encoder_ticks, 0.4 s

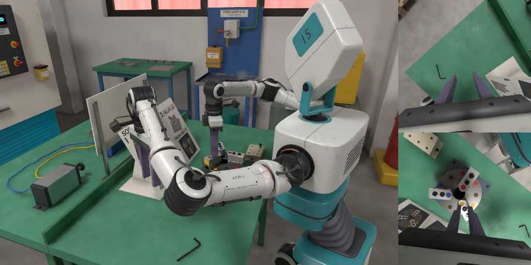R joints 105 -8 -81 72 103 -101 -145, 401 107 138, 0 0 -100, -73 68 0, 22. L joints 136 74 -107 96 106 -115 -75, 379 440 198, 0 0 -100, 99 -16 0, 50. Torso joints 278. Base. Camera -234 885 697, 61 -67 -42, -74 -67 -2
3246,1962,1126,2870,3217,897,403,22,3597,2888,826,3145,3256,735,1196,50,278,0,0,2048

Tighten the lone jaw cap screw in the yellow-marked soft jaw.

3244,1963,1129,2871,3213,895,372,0,3597,2888,826,3145,3256,735,1196,50,278,0,0,2048
